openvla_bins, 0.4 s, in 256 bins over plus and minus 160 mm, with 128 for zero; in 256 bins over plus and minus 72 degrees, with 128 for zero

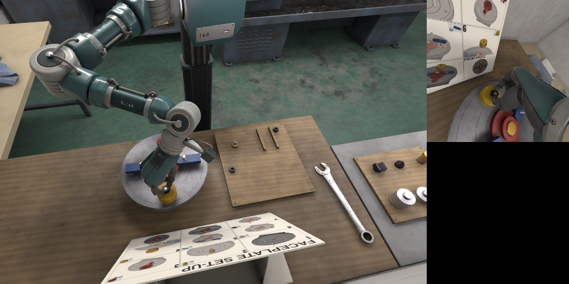R -134 127 672, -1 58 82, -70 58 -42, 5, tips 14 33 124, 16 61 125, 7 45 62, -10 42 56, -22 42 51. Base. Camera 734, 2 -58 -82

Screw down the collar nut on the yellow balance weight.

129 128 127 128 137 140 7 126 120 130 128 134 130 128 128 128 128 128 128 128 128 128 128 128 128
